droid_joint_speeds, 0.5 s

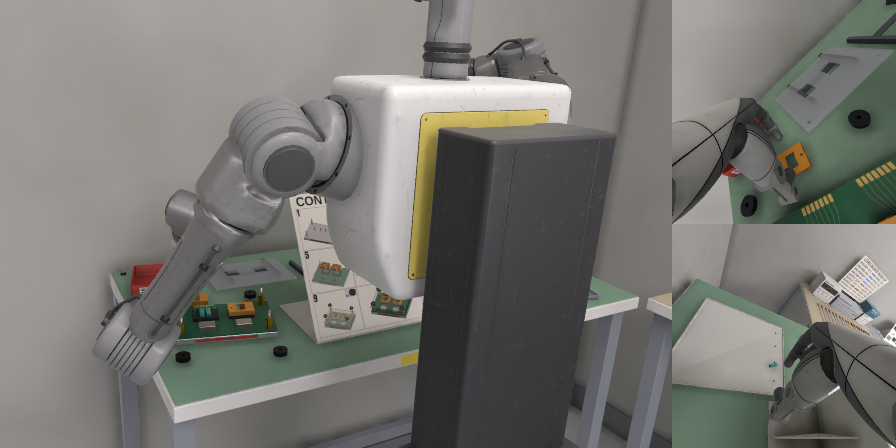R joints 90 64 -97 85 -94 104 -31, 590 -382 216, 0 1 -100, -40 -92 -1, 21, tips 16 25 122, 17 76 124, 7 47 80, -11 43 71. L joints 20 28 -31 111 19 -78 30, 615 184 34, 0 -1 -100, -97 25 0, 29, tips 15 -20 122, 16 -82 124, 7 -47 80, -11 -43 71. Torso joints 814. Base. Camera -638 564 589, 83 -48 -30, -49 -87 4

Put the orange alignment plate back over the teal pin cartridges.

[-0.25, 0.19, -0.02, -0.37, 0.16, -0.02, 0.21, 0.80, 0.000, 0.000, 0.000, 0.000, 0.000, 0.000, 0.000, 0.000, 0.000, 0.000, 0.000, 0.000, 0.00, 0.00, 0.00, -0.01, 0.00, 0.01, 0.00, 0.72, 0.000, 0.000, 0.000, 0.000, 0.000, 0.000, 0.000, 0.000, 0.000, 0.000, 0.000, 0.000, 0.000, 0.000, 0.000, 0.000]
